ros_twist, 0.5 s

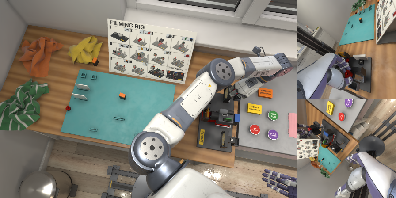R 365 -130 278, -47 88 4, 19 15 -97, 96, tips 15 -12 123, 21 106 124, 4 106 125, -13 107 122, -28 104 102. L 578 181 164, 0 0 -100, 97 -25 0, 17, tips 15 -29 124, 24 -61 125, 6 -62 125, -10 -42 56, -22 -42 51. Base. Camera 38 188 1139, 21 23 -95, 74 -68 0

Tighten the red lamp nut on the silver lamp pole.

right_twist: {linear: {x: 0.000, y: 0.000, z: 0.000}, angular: {x: 0.00, y: 0.00, z: 0.00}}
right_gripper: {position: 0.096}
right_thumb: {thumb_x: 0.000, thumb_y: 0.000, thumb_z: 0.000}
right_index: {index_x: 0.000, index_y: 0.000, index_z: 0.000}
right_middle: {middle_x: 0.000, middle_y: 0.000, middle_z: 0.000}
right_ring: {ring_x: 0.000, ring_y: 0.000, ring_z: 0.000}
right_little: {little_x: 0.000, little_y: 0.000, little_z: 0.000}
left_twist: {linear: {x: 0.001, y: 0.000, z: 0.000}, angular: {x: -0.01, y: 0.00, z: 1.01}}
left_gripper: {position: 0.038}
left_thumb: {thumb_x: 0.000, thumb_y: 0.027, thumb_z: 0.002}
left_index: {index_x: 0.001, index_y: -0.028, index_z: 0.002}
left_middle: {middle_x: 0.000, middle_y: -0.027, middle_z: 0.002}
left_ring: {ring_x: 0.001, ring_y: 0.001, ring_z: 0.011}
left_little: {little_x: -0.001, little_y: 0.002, little_z: 0.006}
cmd_vel: {linear: {x: 0.000, y: 0.000}, angular: {z: 0.000}}
